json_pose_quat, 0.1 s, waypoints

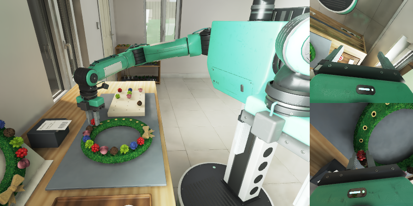R 694 -183 69, 0 0 -100, -73 68 0, 28. L 416 402 252, 0 0 -100, 0 100 0, 110. Base. Camera 677 544 485, -32 -84 -43, -94 35 1
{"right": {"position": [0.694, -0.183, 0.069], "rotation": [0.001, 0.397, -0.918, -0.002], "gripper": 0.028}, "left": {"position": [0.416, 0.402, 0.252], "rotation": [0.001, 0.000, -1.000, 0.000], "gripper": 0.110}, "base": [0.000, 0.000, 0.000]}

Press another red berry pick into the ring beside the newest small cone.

{"right": {"position": [0.694, -0.185, 0.058], "rotation": [0.000, 0.399, -0.917, 0.001], "gripper": 0.000}, "left": {"position": [0.417, 0.401, 0.253], "rotation": [0.000, 0.000, -1.000, -0.001]}, "base": [0.000, 0.000, 0.001]}
